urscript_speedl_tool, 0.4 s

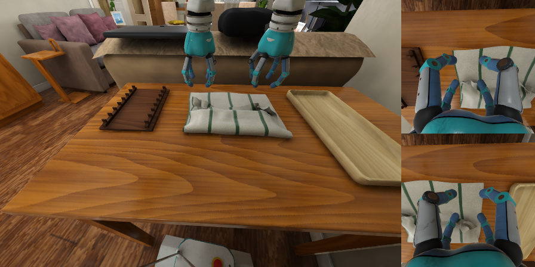R 192 174 411, 1 99 10, 66 7 -75, 58, tips 0 -36 123, 35 0 124, 0 35 123, -35 0 123. L -2 178 423, 0 100 7, 75 -5 66, 58, tips 0 35 123, 35 0 123, 0 -36 123, -35 0 123. Base. Head 10 45. Camera 981, 0 71 71, 100 0 0

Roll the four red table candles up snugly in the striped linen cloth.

speedl(in_tool([0.084, -0.061, 0.033, 0.30, 0.31, 0.00]), a=5) # right
rq_move(125) # right
set_thumb([0.000, -0.003, 0.000]) # right
set_index([0.003, 0.000, 0.000]) # right
set_middle([0.000, 0.003, 0.000]) # right
set_ring([-0.003, 0.000, 0.000]) # right
speedl(in_tool([0.082, 0.059, 0.029, -0.27, 0.27, 0.00]), a=5) # left
rq_move(125) # left
set_thumb([0.000, 0.003, 0.000]) # left
set_index([0.003, 0.000, 0.000]) # left
set_middle([0.000, -0.003, 0.000]) # left
set_ring([-0.003, 0.000, 0.000]) # left
set_base([0.000, 0.000, 0.000])
set_head([0.00, 0.00])
